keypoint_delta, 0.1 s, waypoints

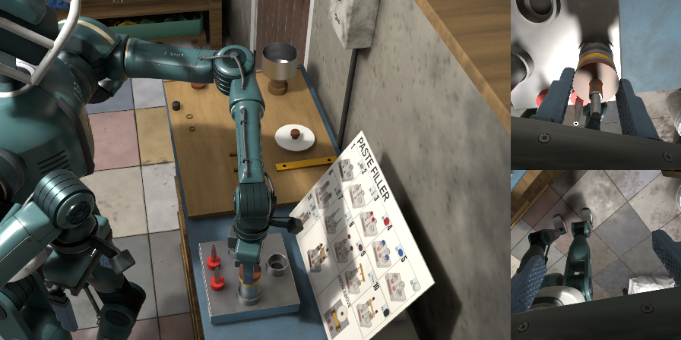R -227 837 567, 0 100 0, -30 0 -95, 110. L 23 1090 801, 0 100 0, -16 0 -99, 44. Base. Camera 1227, 2 71 71, 100 -3 0

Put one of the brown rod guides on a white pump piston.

R500501500 L501502500496500484502500515 B501500500
